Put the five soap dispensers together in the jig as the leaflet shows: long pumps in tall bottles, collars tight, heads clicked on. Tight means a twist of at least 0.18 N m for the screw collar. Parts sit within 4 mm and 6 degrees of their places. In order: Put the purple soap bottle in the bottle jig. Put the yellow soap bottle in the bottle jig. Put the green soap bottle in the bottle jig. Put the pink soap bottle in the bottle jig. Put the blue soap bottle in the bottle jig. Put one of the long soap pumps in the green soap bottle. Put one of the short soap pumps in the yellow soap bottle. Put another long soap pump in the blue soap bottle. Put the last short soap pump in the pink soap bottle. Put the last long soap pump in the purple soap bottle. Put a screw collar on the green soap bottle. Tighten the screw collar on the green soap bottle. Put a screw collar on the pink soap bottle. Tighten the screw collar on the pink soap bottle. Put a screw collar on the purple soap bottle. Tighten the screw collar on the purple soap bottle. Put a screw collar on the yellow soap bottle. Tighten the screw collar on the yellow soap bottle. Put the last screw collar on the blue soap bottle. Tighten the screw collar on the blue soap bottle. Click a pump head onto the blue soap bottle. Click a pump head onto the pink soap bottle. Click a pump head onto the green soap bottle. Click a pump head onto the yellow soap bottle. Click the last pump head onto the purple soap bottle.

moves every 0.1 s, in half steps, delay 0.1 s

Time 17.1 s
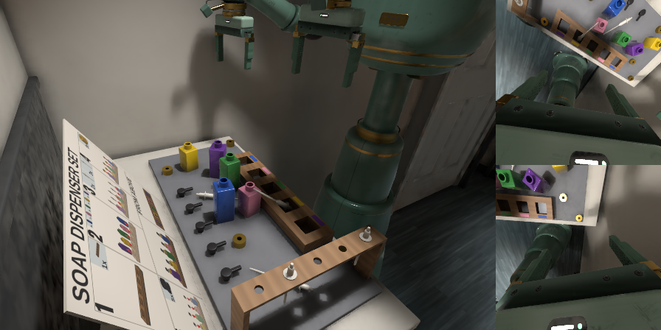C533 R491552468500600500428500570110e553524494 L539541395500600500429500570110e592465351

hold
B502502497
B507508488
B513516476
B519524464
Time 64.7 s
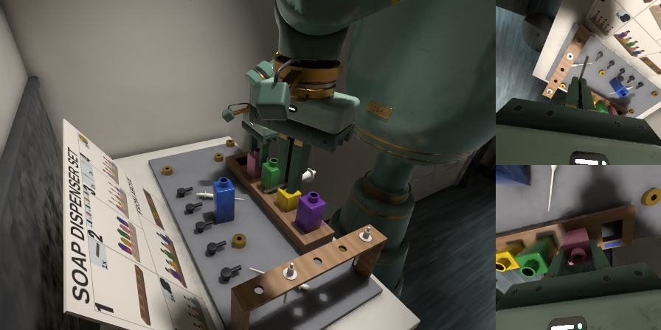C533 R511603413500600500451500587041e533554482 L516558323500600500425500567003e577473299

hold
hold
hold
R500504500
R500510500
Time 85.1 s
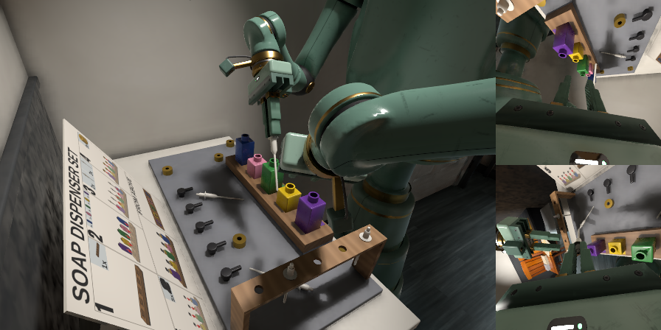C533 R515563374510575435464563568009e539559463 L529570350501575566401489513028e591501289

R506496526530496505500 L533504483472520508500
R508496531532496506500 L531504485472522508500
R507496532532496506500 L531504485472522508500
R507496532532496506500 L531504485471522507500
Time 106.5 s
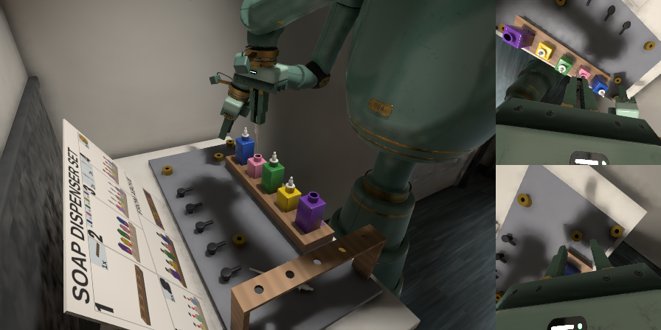C533 R484600444476597504525502597044e555561480 L509569404500600500425501566009e550489353

R484524494495506472500 L509520545e502544528
R490534497495504478500 L505522525e505552512
R496540499496502483500 L502524513e506548505
R500538500498502487500 L502526504
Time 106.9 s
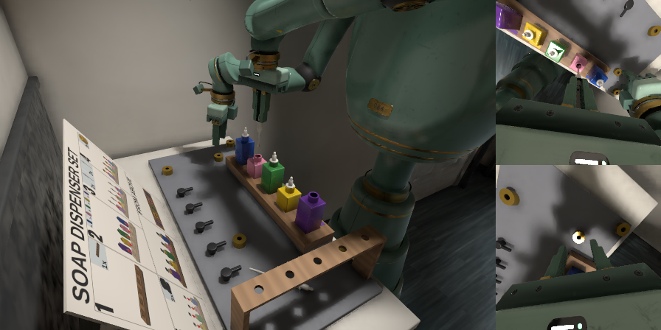C533 R481607443495600501528500596044e548560475 L511574412500600500425500566009e551498357

R500526500498500493500 L502522501e506530502
R500514500498500496500 L500514500
hold
hold
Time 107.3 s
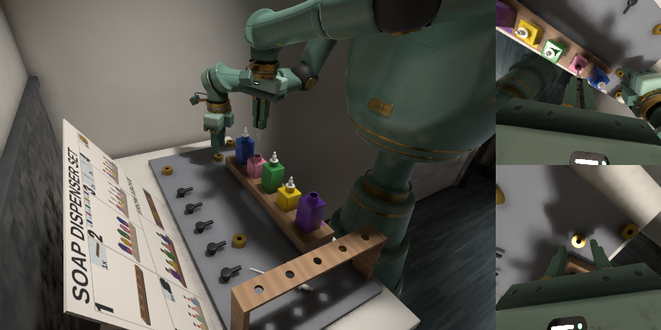C533 R481612443500600500529500596044e546559474 L511578413500600500425500566009e552502357

hold
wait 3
R500498500e500508500 L502498501e497502497
Re500518500 Le497506495
R500498500e500526497 L500498500e495508493
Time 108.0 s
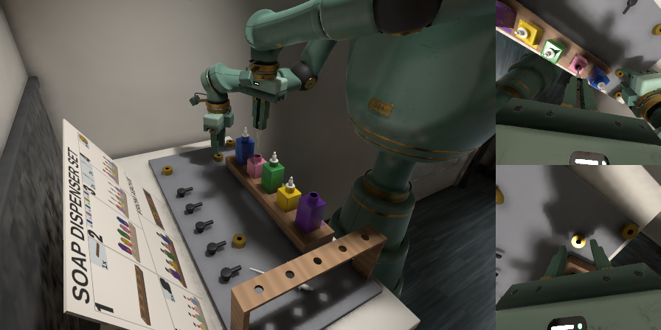C533 R481612443500600500529500596044e546561474 L511578413500600500425500567009e552503357

Re500530494 L498496499e494510492
R501498498e499536492 Le492512491
Re498540490 Le492514491
Re496542489 Le492514491
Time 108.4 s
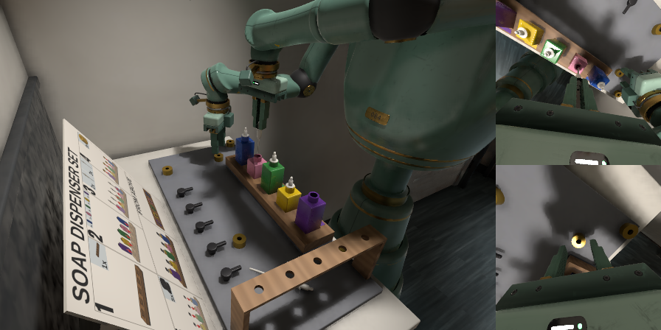C533 R481612443500600500529500596044e546568473 L511578413500600500425500567009e550505355

Re496540486 Le492514491
Re497538485 Le494514492
R500500500e496532486 L502500501e495514493
Re498526487 L503502500e495512496
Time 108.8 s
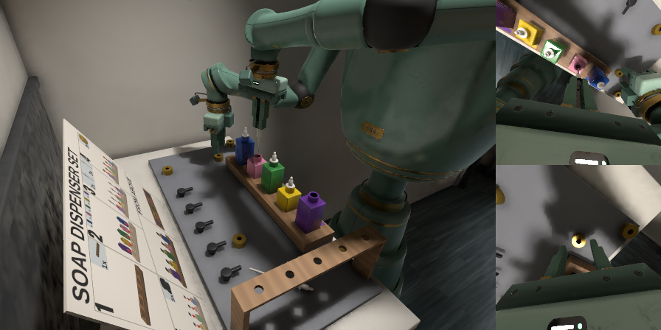C533 R481612443500600500529500596044e546576470 L511578413500600500425500566009e549508353

hold
hold
hold
hold
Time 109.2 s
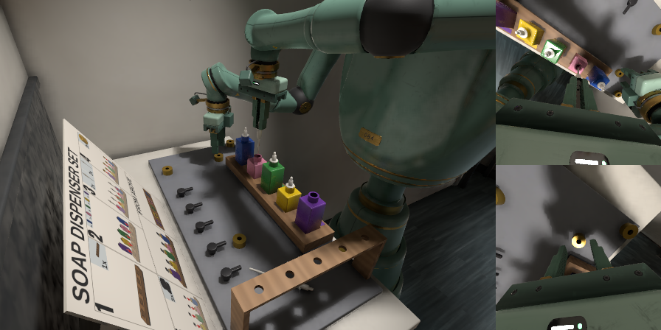C533 R481612443500600500529500596044e545578469 L511578413500600500425500566009e549509353

hold
R500502500500496500500 L500510500
R502502501500492500500 L502522501
R502502501500486500500 L502536501
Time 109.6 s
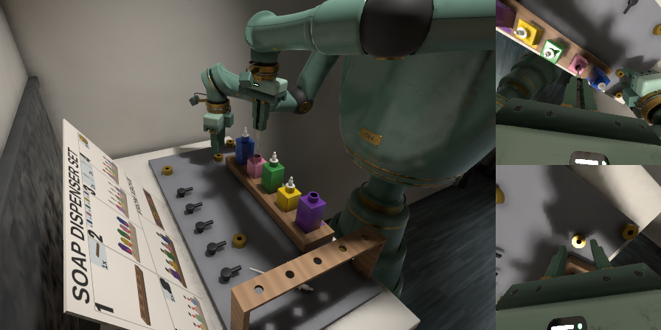C533 R481612443500600500526500597044e545578470 L511580413500600500425500567009e549510353

R500502500500482500500 L502546501
R500504500500476500500 L503546500
R503506500500472500500 L503540500
R503506500500468500500 L501534498
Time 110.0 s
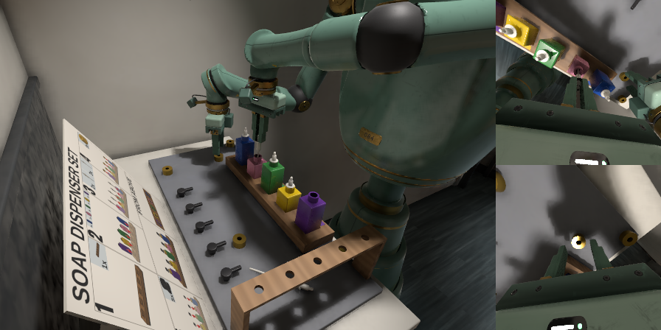C533 R481613443500600500510500600044e545577472 L511589413500600500425500567009e549516355

R502506501500470500500 L500530500
R500506500500472500500 L500528500
R500506500500478500500 L500526500
R502508501500484500500 L502524501
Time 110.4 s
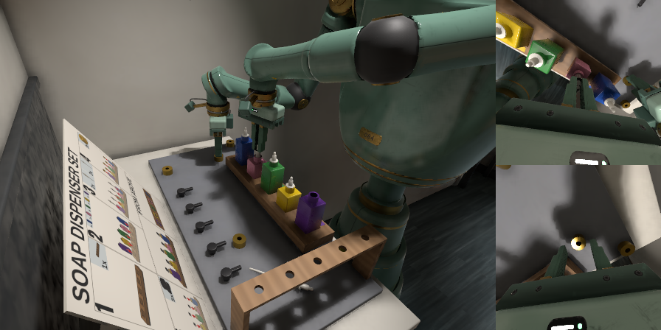C533 R481614443500600500490500599044e544576476 L511595413500600500425500567009e550520356

R503512500500490500500 L502520501
R500518500 L500512500
R500522500 L501504498
R500522500
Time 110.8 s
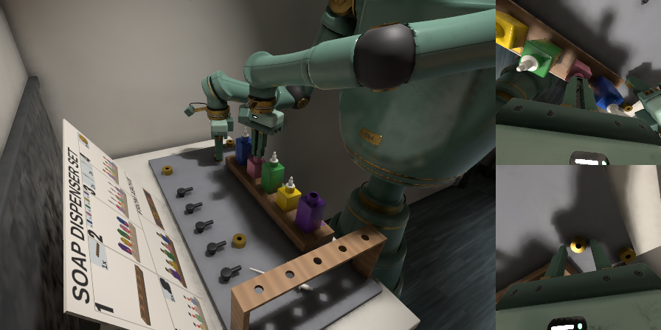C533 R481618443500600500485500599044e544576477 L511598413500600500425500567009e551521357

R501518498
R501510498499500502500
hold
hold
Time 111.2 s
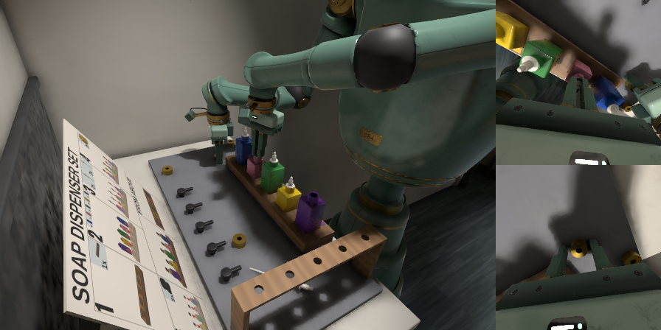C533 R481621443500600500485500599044e545576477 L511598413500600500425500567009e550521357

hold
R500500500500500500460 L502500501500500500515
R500500500500500500460
R500498500500500500462
hold
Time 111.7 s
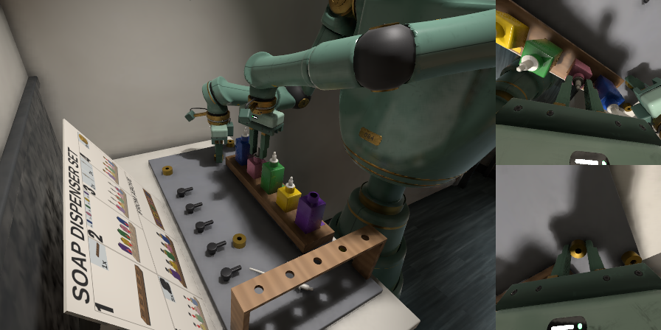C533 R481621443500600500485500599029e544576477 L511598413500600500425500567024e551521357

hold
hold
L500488500
L500476500
L500460500
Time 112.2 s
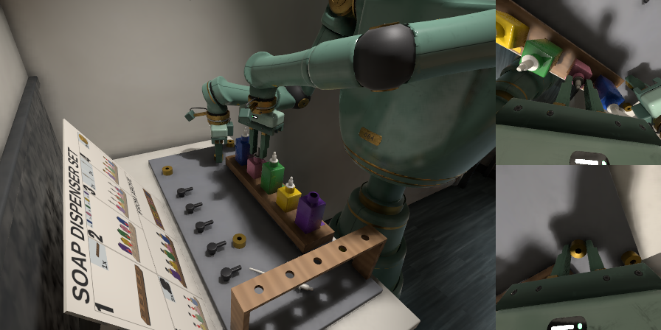C533 R481621443500600500485500599029e544576477 L511597413500600500425500567024e550520356

R503500500 L501448498
L502444494501498498500
L506448484504494498500e497478466
L512460461507486498500
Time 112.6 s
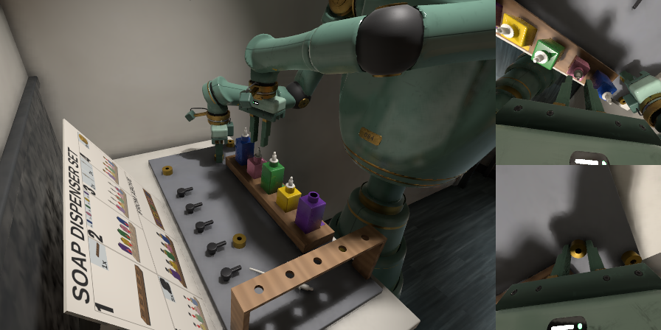C533 R481621443500600500485500599029e545576477 L511587412500600500425500566024e549514352

L518474439510478495500
L522484424512472495500
L526490417514470493500
L527492415515470492500
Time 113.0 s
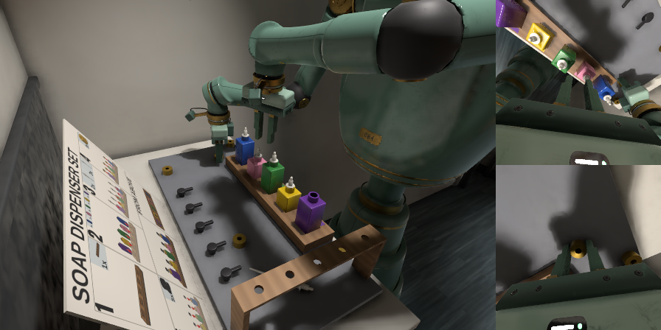C533 R481621443500600500485500599029e545576477 L515581399502600508415497552024e553513332

L528492414515468492500
L528492414516468493500
L528492414515468494500e559522406
L528492414514470493500
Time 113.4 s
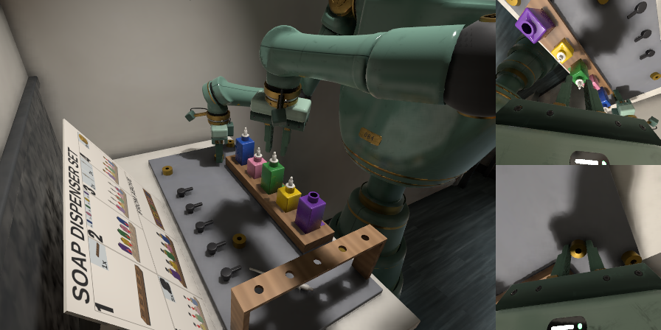C533 R481621443500600500485500599029e545576477 L520580384503598519406496534024e560515316

L527494415515470492500
L527492418515470492500
L528494421515468494500
L527496431514468499500
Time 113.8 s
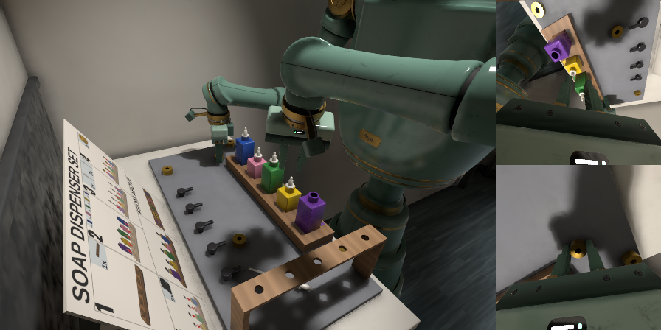C533 R481621443500600500485500599029e544577477 L526578364502595531400499509024e579520295

L525500443513470503500
L526500451512470505500
L525502455510468506500
L525504455512468508500
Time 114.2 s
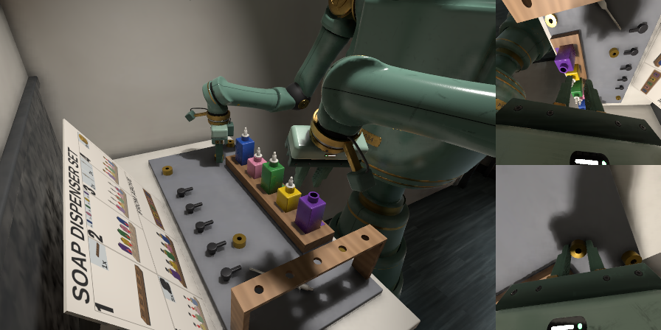C533 R481621443500600500485500599029e545577477 L532577352491591540401496486024e596523286

L526506457512468508500
L526504457512468508500
L525504455512468508500
L525504455512470508500
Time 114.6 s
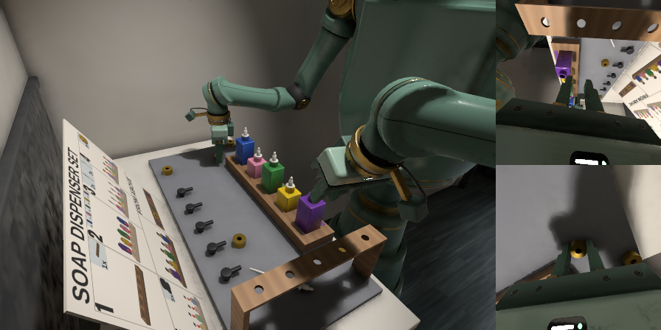C533 R481621443500600500485500599029e544577477 L537578343476587543408493463024e614525281

L525504455512470508500
L525502455512468508500
L525502455512468508500
L525502455512468508500
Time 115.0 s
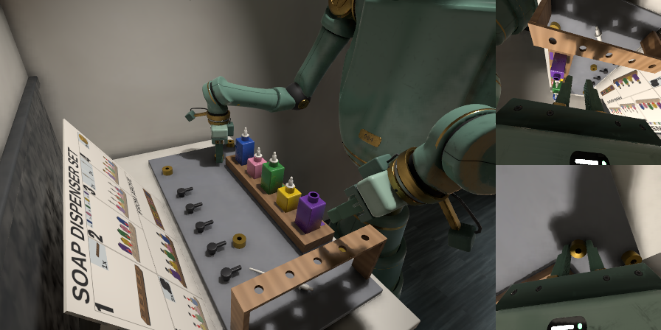C533 R481621443500600500485500599029e544577477 L542579333461581543419492442024e630524279

L525502455512468508500
L526504457512468508500
L525504455512468508500
L525504455512468508500
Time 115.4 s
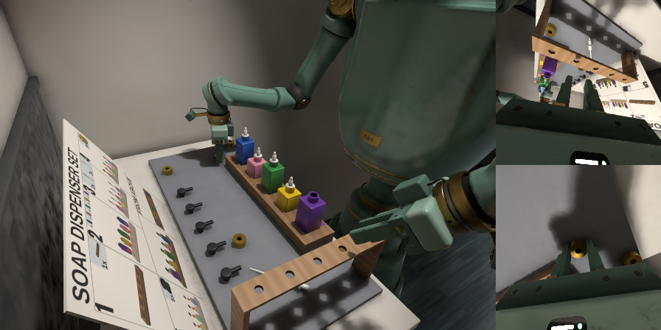C533 R481621443500600500485500599029e544577477 L547580324447575539435494424024e644520280

L523504457511470509500
L524508460512470510500
L523516467512472510500
L519538484512480513500
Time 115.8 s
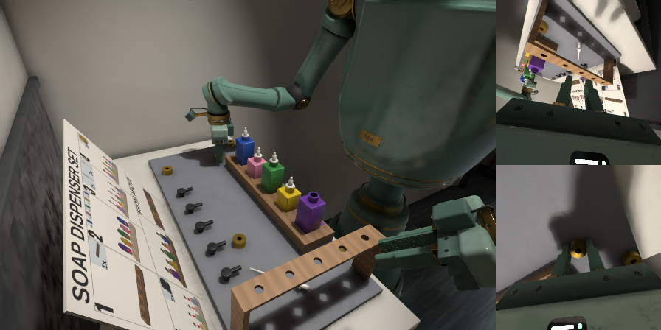C533 R481621443500600500485500599029e544577477 L552581315434568533454498411024e653514282

L514556502511490518500
L509556511509496518500
Re500498500 L507544511504500514500e501534508
L505538512504502511500
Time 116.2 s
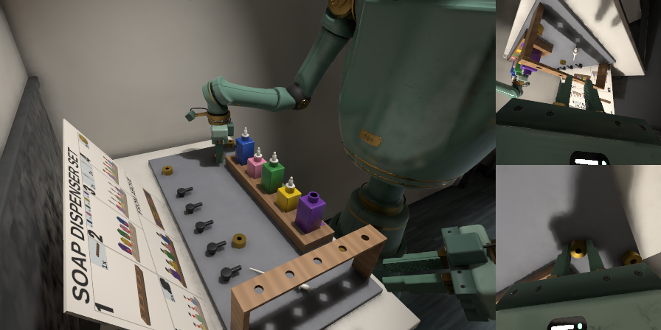C533 R481621443500600500485500599029e544577477 L554591315425558532461500408024e654520283

L507538511505500510500e521558525
L504540511507500511500
L496544515505500512500
L487548518504498511500
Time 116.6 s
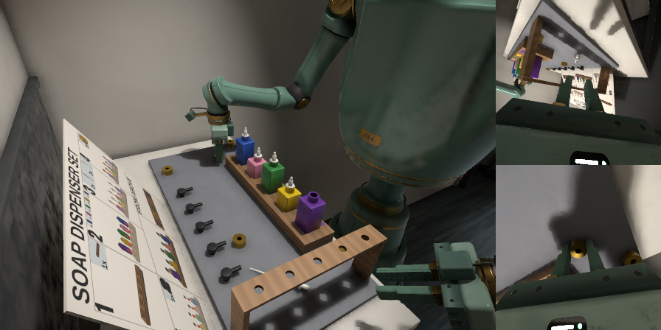C533 R481621443500600500485500599029e545577477 L554600318421551535460500408024e658534290

L476540519502498507500
L470530517
L473520514
L482512509
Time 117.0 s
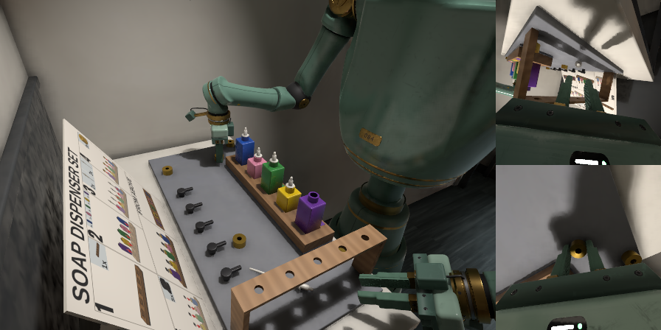C533 R481621443500600500485500599029e545577477 L549608321419547535461500408024e655544294

L490504505
L499500502
hold
hold
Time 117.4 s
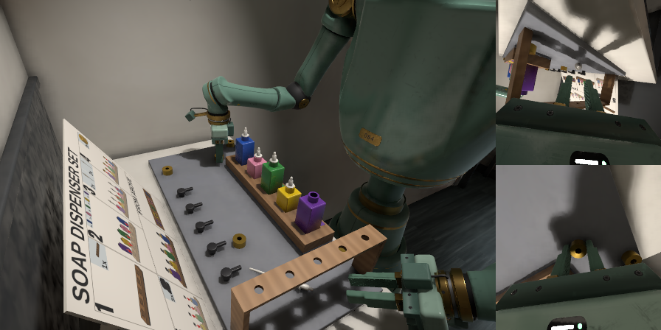C533 R481621443500600500485500599029e545577477 L548609322419547535461500408024e653545294

hold
L495504503
L486508507
L475514511
L469520515
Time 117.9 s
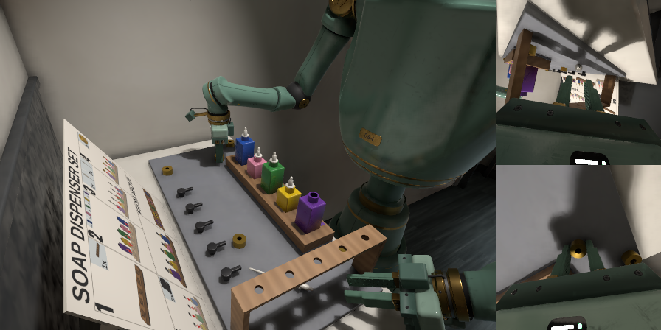C533 R481621443500600500485500599029e545577477 L546610323419547535461500408024e650546294

L467520514
L471518512
L475514511
L479512509
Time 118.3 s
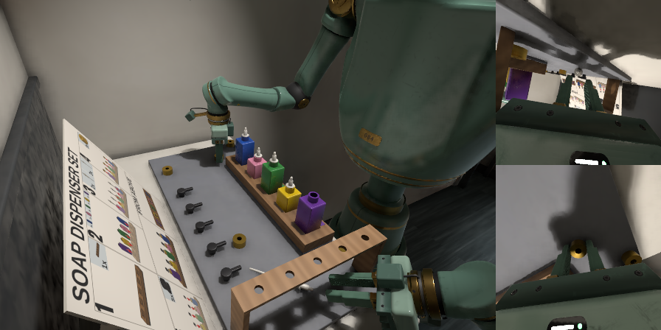C533 R481621443500600500485500599029e545577477 L539614326419547535461500408024e644551295

L481510507
L481512507
L481512510
L481512510
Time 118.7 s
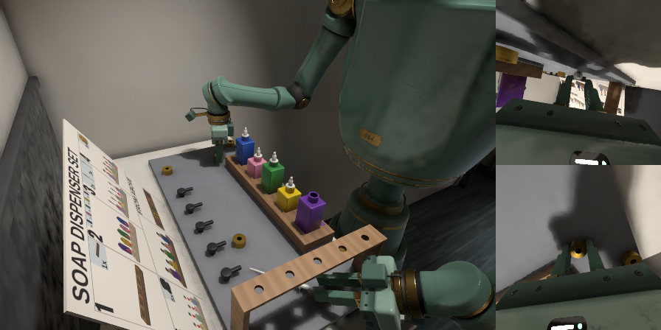C533 R481621443500600500485500599029e545577477 L535617328419547535461500408024e639553296

L484510507
L486508507
L492504504
hold
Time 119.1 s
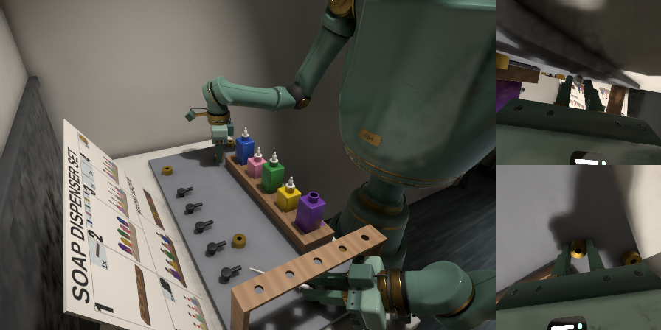C533 R481621443500600500485500599029e545577477 L531619329419547535461500408024e636555297

hold
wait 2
L500500500500500500477
hold
hold
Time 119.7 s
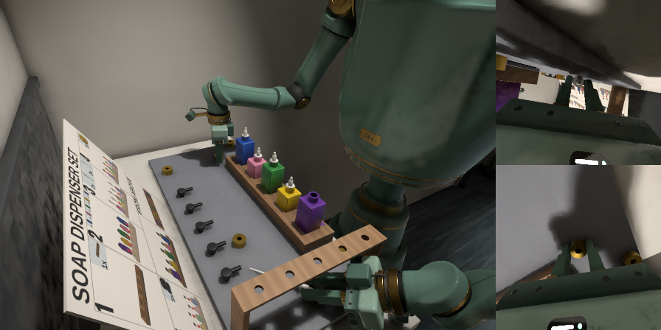C533 R481621443500600500485500599029e545577477 L531619329419547535461500408009e636555297

L500500500
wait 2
L505494497
L511488491
L514484486
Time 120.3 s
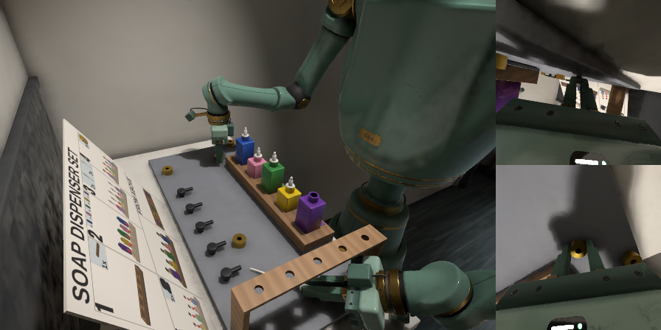C533 R481621443500600500485500599029e545577477 L532618328419547534461500408009e637554296

L518482481
L526478469
L535472459
L543468450
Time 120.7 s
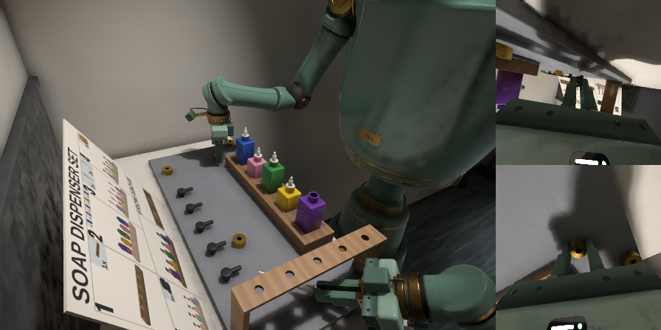C533 R481621443500600500485500599029e545577477 L537613322419547534461500408009e644550294

L546462442
L549460439
L549460439
L548462441
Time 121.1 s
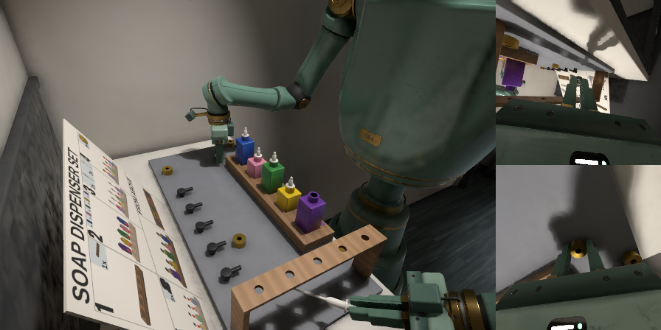C533 R481621443500600500485500599029e545577477 L548605310419547534461500408009e654542292

L544460445498500499500
L528458466495502490500
L510454488493502484500
L500450497491500479500
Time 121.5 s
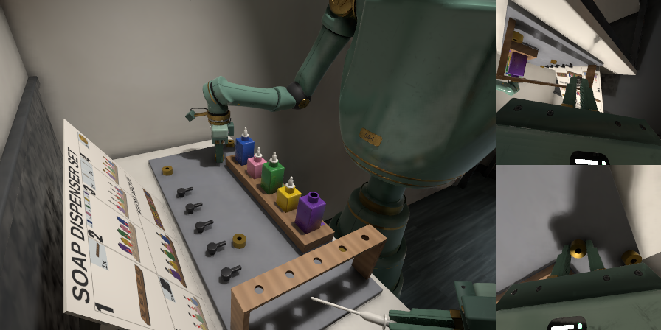C533 R481621443500600500485500599029e545577477 L554597302422553534460500408009e658528288

L499448502491500477500
L500446500489500475500
L500446500489500475500
L500450500491500477500
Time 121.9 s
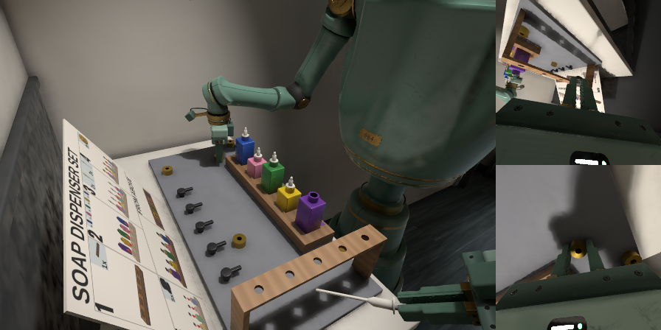C533 R481621443500600500485500599029e545577477 L554586302433568529460500408009e655515283

L497450500491500477500
L497448500489500475500
L499448502489500475500
L496450505489500475500
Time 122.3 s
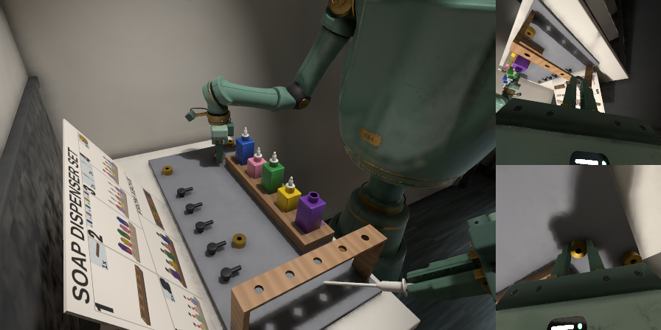C533 R481621443500600500485500599029e545577477 L553575302446580524460500408009e653513282

L494452513489500475500
L488460532489500473500
L482466553488500471500
L476470566487500468500e388536487
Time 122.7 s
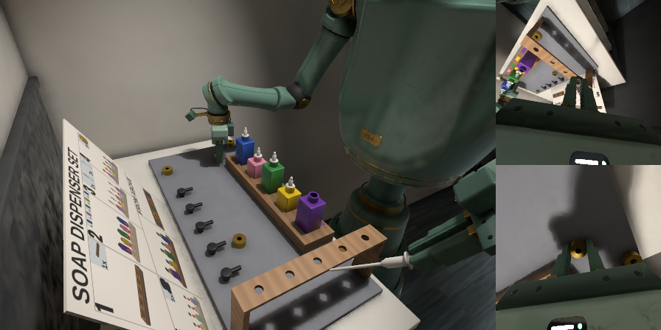C533 R481621443500600500485500599029e545577477 L551566308462591516461500408009e642519280

L473470569487500468500
L473470572486502467500
L475470573486502467500
L476470572486500467500
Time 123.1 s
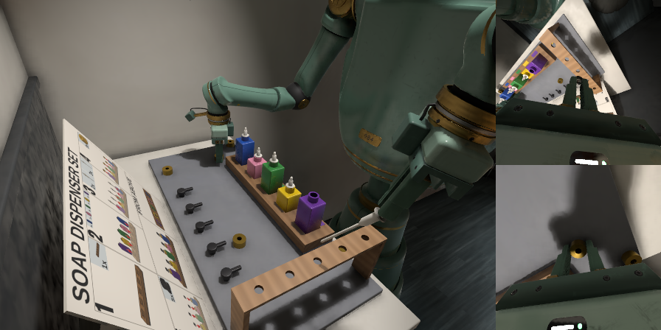C533 R481621443500600500485500599029e545577477 L546560322484598507460500408009e614521280

L477472570486500467500
L480482573487500468500
L485494574488500471500
L489506575489502473500e404474552
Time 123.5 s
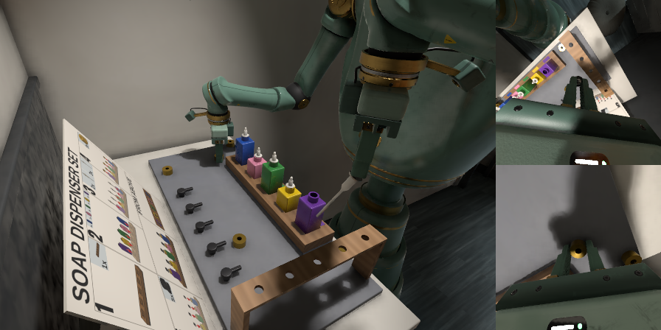C533 R481621443500600500485500599029e545577477 L541557337506600497461500408009e588514288

L492514574489502475500
L491520576489500475500
L491520576489500475500e422488573
L490516570492500478500
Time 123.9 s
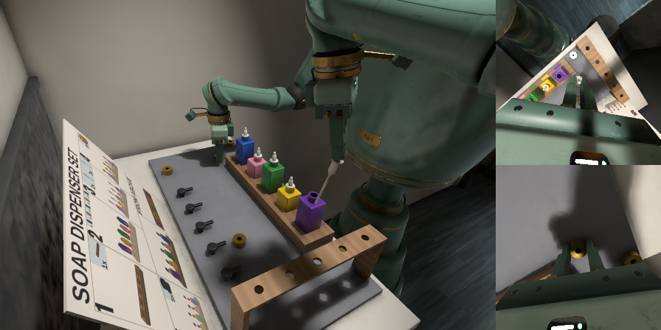C533 R481621443500600500485500599029e545577477 L539560353525596489460500408009e570511302

L494514560493500481500
L498510546496500486500
L498506530496500492500
L498502514
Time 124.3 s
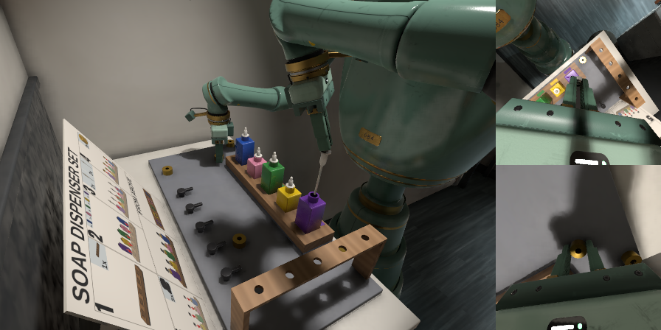C533 R481621443500600500485500599029e545577477 L538563363536592485460500408009e561511313

hold
hold
hold
hold
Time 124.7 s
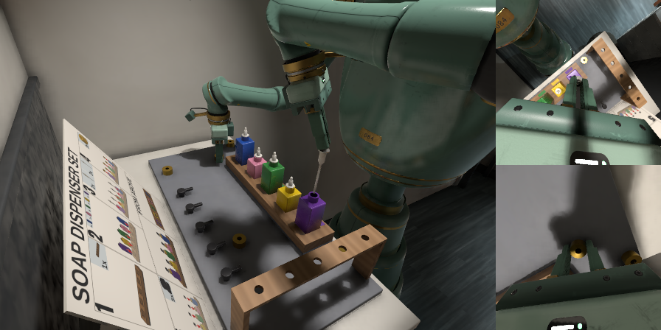C533 R481621443500600500485500599029e545577477 L538563363536592485460500408009e561511313

L502506501
L502516501
L502524501
L502530501
L502536501
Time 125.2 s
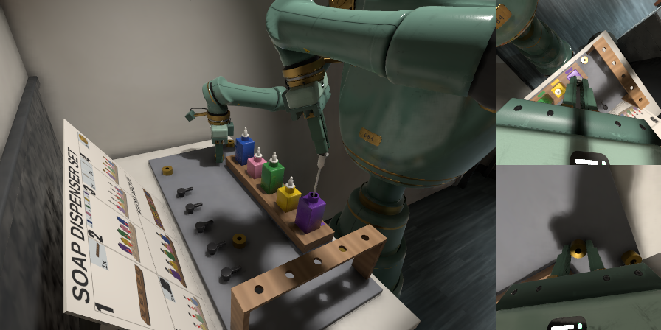C533 R481621443500600500485500599029e545577477 L538566364536592485460500408009e561514314

L502542501
L502544501
L502540501
L500532500
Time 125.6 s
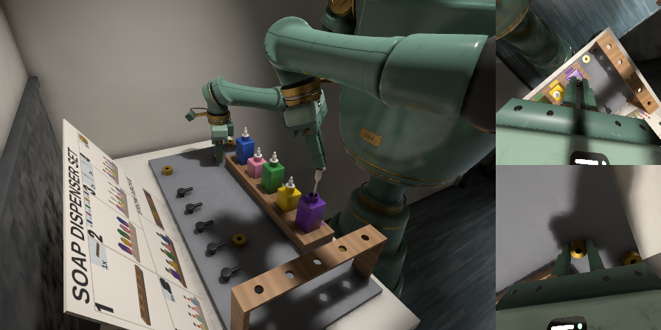C533 R481621443500600500485500599029e545577477 L538575364536592485460500408009e562519315

L500522500500500500500
hold
hold
hold
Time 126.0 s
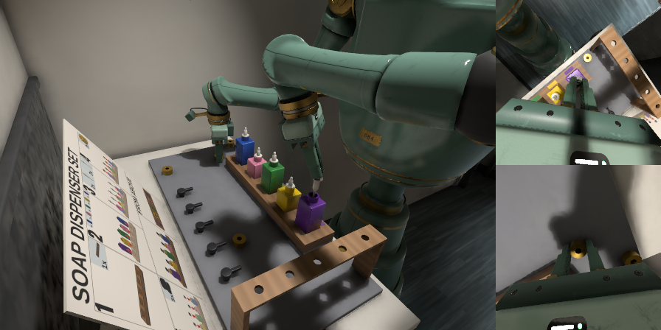C533 R481621443500600500485500599029e545577477 L538579364536592485460500408009e562521315

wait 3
L501498498
hold
hold
L502500501
